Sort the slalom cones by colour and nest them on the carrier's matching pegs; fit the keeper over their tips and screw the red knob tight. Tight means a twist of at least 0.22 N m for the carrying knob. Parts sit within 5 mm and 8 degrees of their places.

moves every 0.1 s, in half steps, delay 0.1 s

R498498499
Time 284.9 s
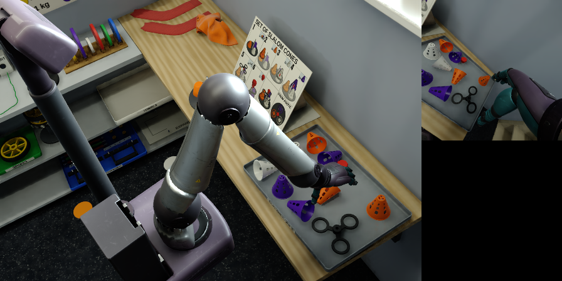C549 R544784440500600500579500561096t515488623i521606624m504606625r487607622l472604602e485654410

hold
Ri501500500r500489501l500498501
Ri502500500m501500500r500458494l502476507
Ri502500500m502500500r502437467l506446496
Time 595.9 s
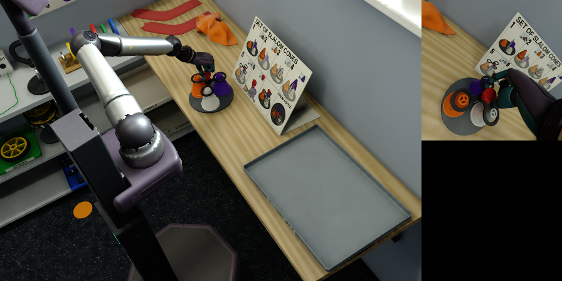C549 R448822619500600500591500542011t498529625i531565626m506545569r490541563l478541556e364724559

Rt513506499i492494497
Rt514507499i491494498
Rt514508498i491493497
Rt513509498i491492498
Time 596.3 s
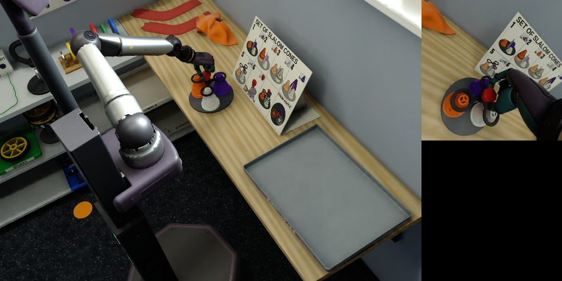C549 R448822619500600500591500542019t507523625i522570626m506545569r490541563l478541556e364724559

Rt512511498
hold
Rt504499500i498502500
Rt502496500i498504500
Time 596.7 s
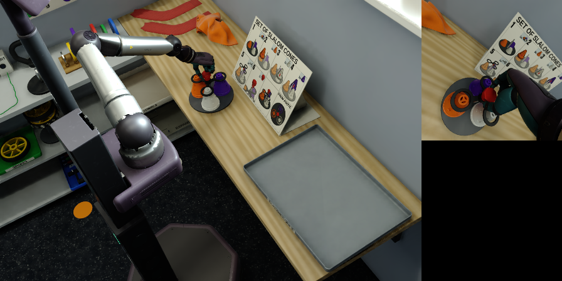C549 R448822619500600500591500542021t515522625i515572626m506545569r490541563l478541556e364724559

Rt499496500i500504500
Rt492498500i507501500
Rt484503500i515497500
Rt481508499i518493499
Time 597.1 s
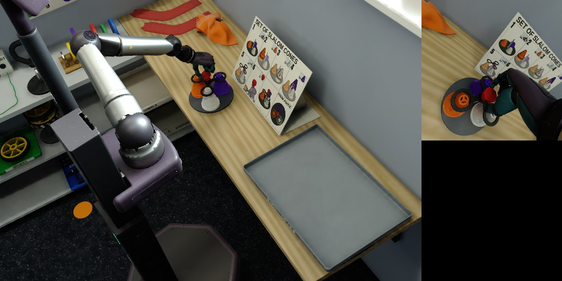C549 R448822619500600500591500542026t508519626i522574626m506545569r490541563l478541556e364724559

Rt487509499i513492500
Rt496510499i504491499
Rt505511500i497490499
Rt508511500i494489498
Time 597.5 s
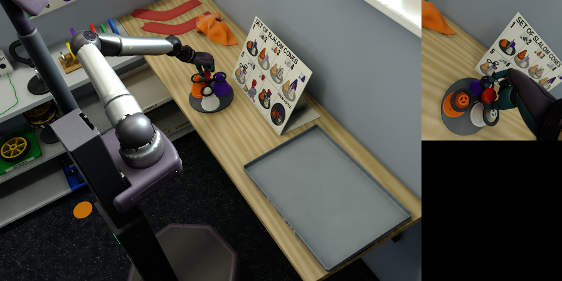C549 R448822619500600500591500542011t496529625i533564625m506545569r490541563l478541556e364724559

Rt509508501i494492499
Rt509507500i494493498
Rt510506500i493494498
Rt512506499i493494497
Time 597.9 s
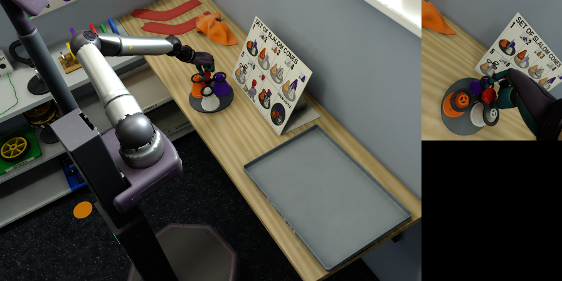C549 R448822619500600500591500542012t499528625i530566626m506545569r490541563l478541556e364724559

Rt513506498i491494497
Rt514507498i491493497
Rt514509498i491492498
Rt512510498i493491498
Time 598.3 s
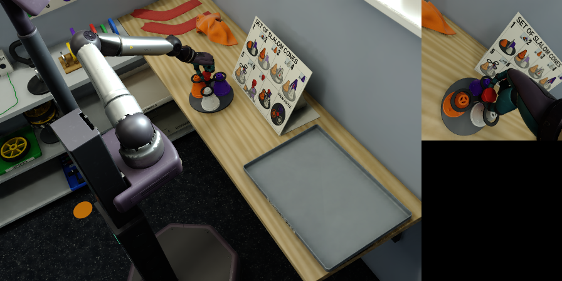C549 R448822619500600500591500542020t509522625i520570625m506545569r490541563l478541556e364724559

Rt510512498
Rt505500500i497500500
Rt503497500i499503500
Rt501496500i499504500
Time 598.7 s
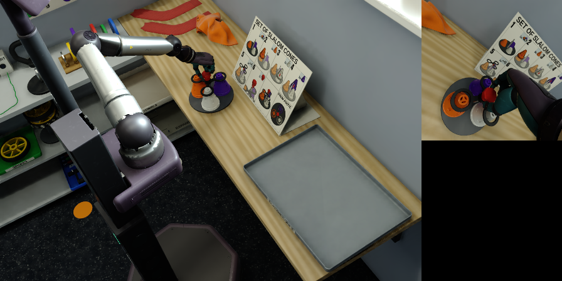C549 R448822619500600500591500542023t516521625i514573626m506545569r490541563l478541556e364724559

Rt495498500i505502500
Rt486501500i512499500
Rt481506500i518494500
Rt484508499i516492500
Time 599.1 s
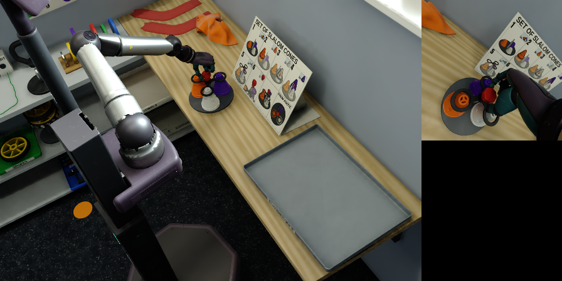C549 R448822619500600500591500542024t503520626i526573626m506545569r490541563l478541556e364724559

Rt493510499i508491499
Rt502511500i499490499
Rt507512500i494489498
Rt509508500i493492498
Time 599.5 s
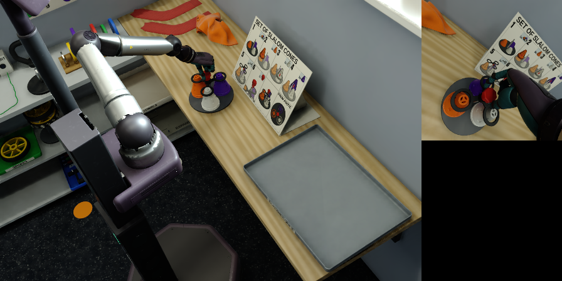C549 R448822619500600500591500542011t497529625i533564625m506545569r490541563l478541556e364724559

Rt509507500
Rt510506500i494493498
Rt511506500i493494498
Rt513506499i492494498
